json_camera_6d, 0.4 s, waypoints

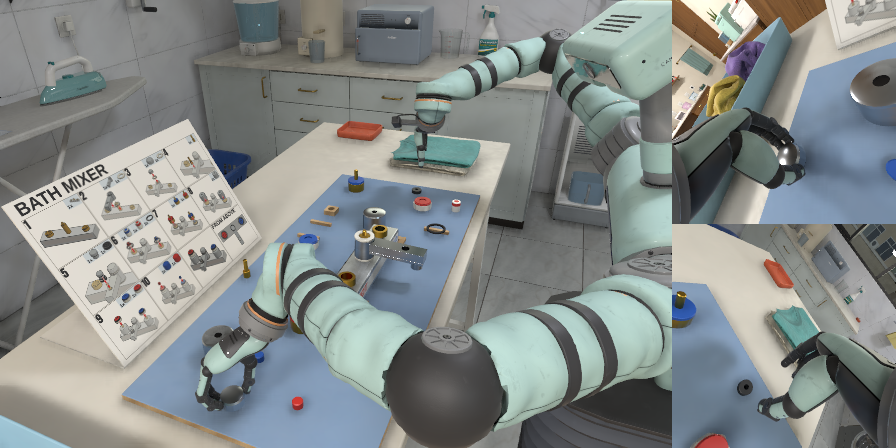R 207 -162 1228, 3 87 50, 9 -50 86, 33, tips 12 8 104, 12 70 106, 5 37 62. L -144 235 696, 2 87 50, 87 -26 42, 26, tips 13 -21 104, 20 -59 105, 5 -60 105. Base. Camera 587, -3 -87 -50
{"right": {"position": [0.207, -0.162, 1.228], "rotation": [-0.995, -0.024, 0.093, 0.092, -0.498, 0.862], "gripper": 0.033, "thumb": [0.012, 0.008, 0.104], "index": [0.012, 0.070, 0.106], "middle": [0.005, 0.037, 0.062]}, "left": {"position": [-0.144, 0.235, 0.696], "rotation": [-0.491, -0.421, 0.763, 0.871, -0.262, 0.416], "gripper": 0.026, "thumb": [0.013, -0.021, 0.104], "index": [0.020, -0.059, 0.105], "middle": [0.005, -0.060, 0.105]}, "base": [0.000, 0.000, 0.000]}

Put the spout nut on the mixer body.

{"right": {"position": [0.206, -0.162, 1.229], "rotation": [-0.995, -0.024, 0.093, 0.092, -0.498, 0.862], "gripper": 0.033, "thumb": [0.012, 0.009, 0.104], "index": [0.012, 0.071, 0.106], "middle": [0.005, 0.037, 0.061]}, "left": {"position": [-0.138, 0.194, 0.685], "rotation": [-0.491, -0.420, 0.763, 0.871, -0.262, 0.416], "gripper": 0.012, "thumb": [0.014, -0.038, 0.099], "index": [0.019, -0.050, 0.103], "middle": [0.005, -0.050, 0.102]}, "base": [0.000, 0.000, 0.000]}
